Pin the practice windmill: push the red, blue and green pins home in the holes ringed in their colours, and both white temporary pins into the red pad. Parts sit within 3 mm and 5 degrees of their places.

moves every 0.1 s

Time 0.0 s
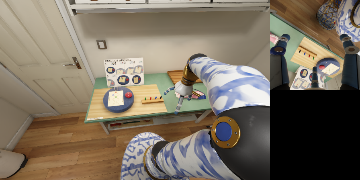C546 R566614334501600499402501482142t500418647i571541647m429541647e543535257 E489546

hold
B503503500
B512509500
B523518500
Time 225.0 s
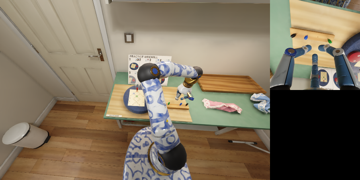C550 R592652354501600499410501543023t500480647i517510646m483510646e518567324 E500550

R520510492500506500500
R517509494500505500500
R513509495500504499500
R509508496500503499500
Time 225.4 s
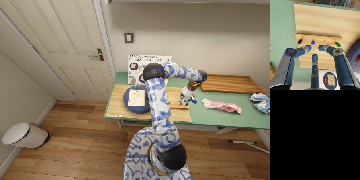C550 R599657352501600499413501550023t500480647i517510646m483510646e524570328 E500550

R506506498
R504504499
R502503500
hold
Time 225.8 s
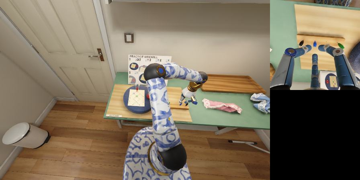C550 R600659352501600499414501550023t500480647i517510646m483510646e526571329 E500550

R500500500
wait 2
R500501500
R500502500
R500505499
R500507499
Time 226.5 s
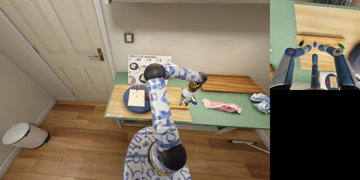C550 R600660351501600499414501550023t500480647i517510646m483510646e526571329 E500550

R500508499
R500509499
R500510499
R500511500
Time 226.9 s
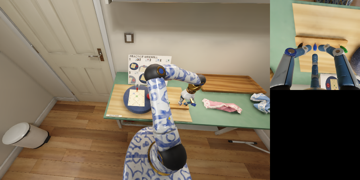C550 R600664351501600499414501550023t500480647i517510646m483510646e526573331 E500550

R500511501
R500510500
R500509500
R500507500
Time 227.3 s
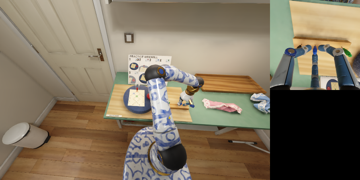C550 R600668351501600499414501550023t500480647i517510646m483510646e527575332 E500550

R500505500
hold
R500501500
hold
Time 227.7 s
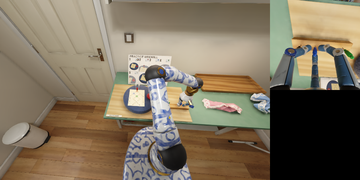C550 R600670351501600499414501550023t500480647i517510646m483510646e527575332 E500550

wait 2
Rt500505500i496498500m504498500
hold
Rt500506500i496498500m504498500
Rt500506500i496498500m504498500
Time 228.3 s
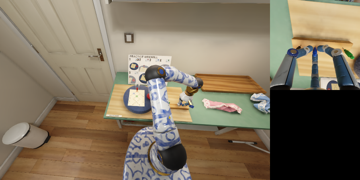C550 R600670351501600499414501550015t500485647i514508646m486508647e527575332 E500550

Rt500505500i496498500m504498500
Rt500506500i496498500m504497500
Rt500502499i498499499m502498499
Rt500505497i494496496m507496496
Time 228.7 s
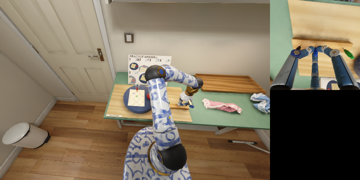C550 R600670351501600499414501550009t500489648i512507647m488507648e527575332 E500550

Rt500505496i493495495m508496495
Rm507496496
hold
Ri494497497
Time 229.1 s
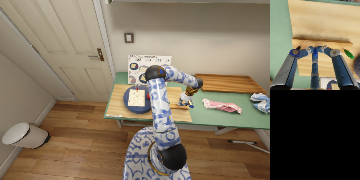C550 R600670351501600499414501550008t500489646i511506646m489506646e527575332 E500550

hold
hold
R500499499
R500498499
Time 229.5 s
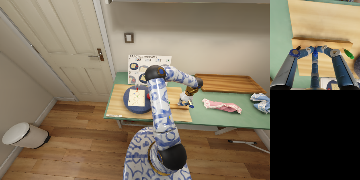C550 R600670351501600499414501550008t500489646i511506646m489506646e527575332 E500550

R500496500
R500494500
R500493500
R500492500
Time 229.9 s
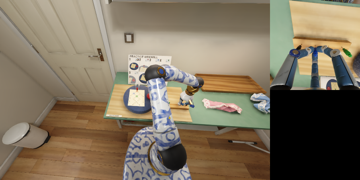C550 R600668351501600499414502550008t500489646i511506646m489506646e527574332 E500550

R500491500
R501491500
R501491500
R500491500
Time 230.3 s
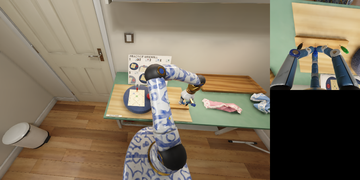C550 R601664351501600499414502550008t500489646i511506646m489506646e526573330 E500550

R500489500
R500486500e498498498
R500484500
R500483500
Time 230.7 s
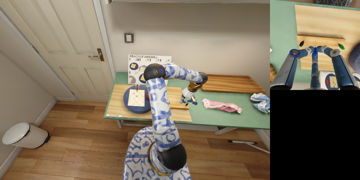C550 R600658351501600499413501550008t500489646i511506646m489506646e525571329 E500550

R500481500
R499480500
R499481500
R500483500t500505498i494496497m507498496
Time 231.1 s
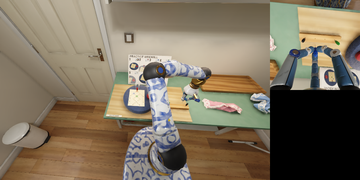C550 R600650351501600499414502550008t500489646i511506646m489506646e524567326 E500550

R500486500
R500489500
R500493500
hold
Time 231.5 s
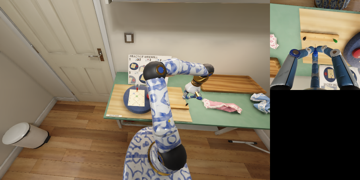C550 R600645351501600499414501550008t500489646i511506646m489507646e524566325 E500550

hold
hold
R499500500
R498500500
R495500501
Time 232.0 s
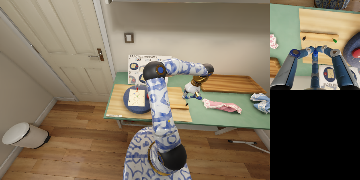C550 R600645351501600499414501550008t500489646i511506646m489507646e524566325 E500550

R492500502
R490500503
R488500503
R485500504
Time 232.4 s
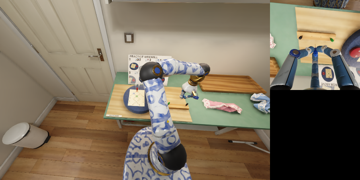C550 R595645352501600499414502550008t500489646i511506646m489507646e520565324 E500550

R483499505
R482500506
R481501507
R478500507
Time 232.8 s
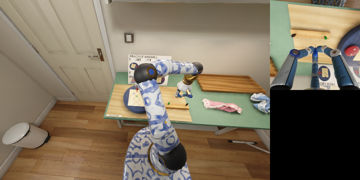C550 R587645355501600499414502550008t500489646i511506646m489507646e514566321 E500550

R476500507
R475499507500500501500
R473499508
R472499509m506496497
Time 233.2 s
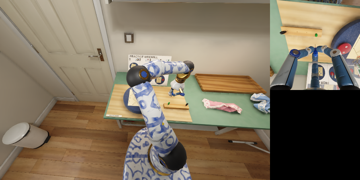C550 R575645359501600499414501550008t500489646i511506646m489507646e507566318 E500550

R471499510
R471500510
R470500509e481507492
R470500509e482507492
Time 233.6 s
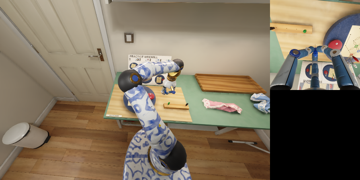C550 R562645363501600499414501550008t500489646i511506646m489506646e499568314 E500550

R469500510
R469500510
R468500509
R468500509
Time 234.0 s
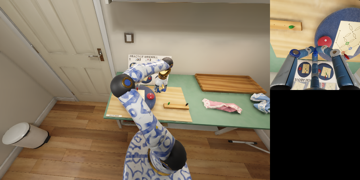C550 R548645367501600499414501550008t500489646i511506646m489506646e492570310 E500550

R469500509
R469500510
R469500510
R470500509
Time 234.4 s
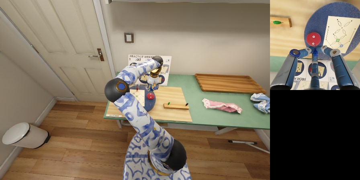C550 R535645371501600499414501550008t500489646i511506646m489506646e486572306 E500550

R471499509
R472500509
R472501509
R473501509
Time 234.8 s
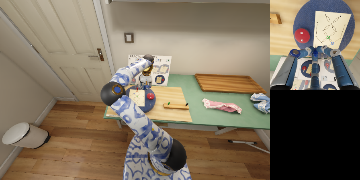C550 R523645375501600499414501550008t500489646i511506646m489506646e483574304 E500550

R475500508
R477500507
R478500506
R480500505
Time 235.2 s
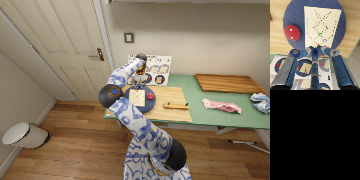C550 R512645378501600499414501550008t500489646i511506646m489506646e480576303 E500550

R481501505
R482503504m506498497
R484505504e494508500
R487506503
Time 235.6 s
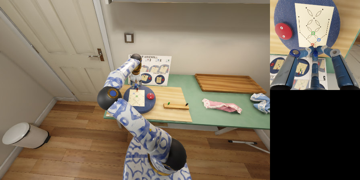C550 R505647380501600499414501550008t500489646i511506646m489507646e478579302 E500550

R489507503
R492508502
R494509502
R496509501
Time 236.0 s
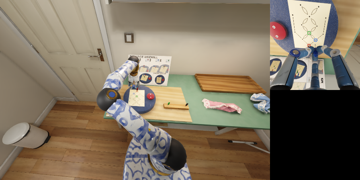C550 R501651381501600499414501550008t500489646i511506646m489507646e477582302 E500550

R499509500
R500508500
R500506500i493497496
R500504500
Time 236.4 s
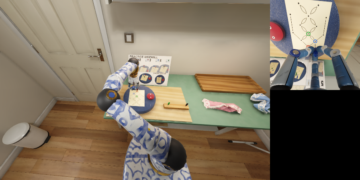C550 R501654381501600499414501550008t500489646i511507646m489507646e476583303 E500550

R500503499
hold
R500500500
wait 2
R500501500
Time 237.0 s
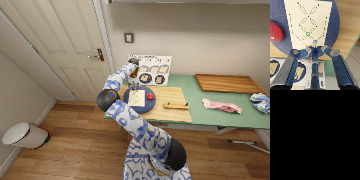C550 R501655381501600499414501550008t500490646i511507646m489507646e476584303 E500550

R500502499
R501503498
R501504498
R501506499
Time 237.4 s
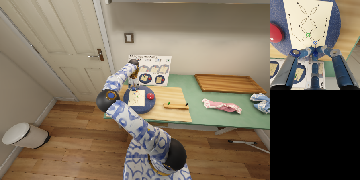C550 R501656380501600499414501550008t500490646i511507646m489507646e476584302 E500550

R501506499
R500505499
R500504500
R500503500
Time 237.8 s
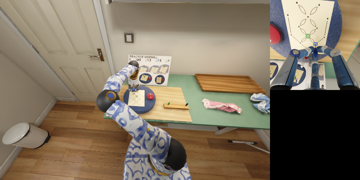C550 R501659380501600499414501550008t500490646i511507646m489507646e476585303 E500550

R500502500
hold
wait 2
R500499501
hold
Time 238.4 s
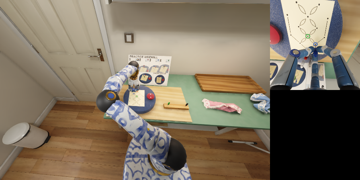C550 R501659380501600499414501550008t500490646i511507646m489507646e476585303 E500550

R500500501
hold
R500501500
hold
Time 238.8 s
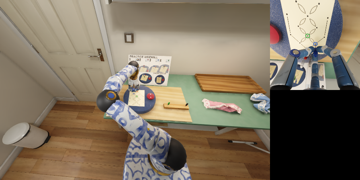C550 R501659381501600499414501550008t500490646i511507646m489507646e476585303 E500550

R500501500
hold
R500501500
R500501500i494496497m507497497
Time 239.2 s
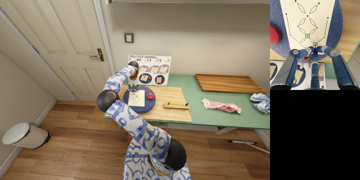C550 R501660381501600499414501550008t500490646i511507646m489507646e475586303 E500550

hold
R500501500
hold
R500501500
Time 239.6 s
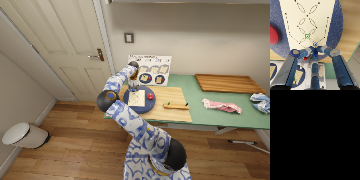C550 R501660381501600499414501550008t500490646i511507646m489507646e475586303 E500550

R501501500
R501501500
R500501500
R500501500
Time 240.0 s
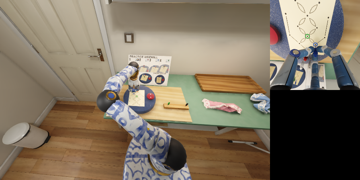C550 R501661381501600499414501550008t500490646i511507646m489507646e475586303 E500550

R500502501
hold
R500502500
R500502500
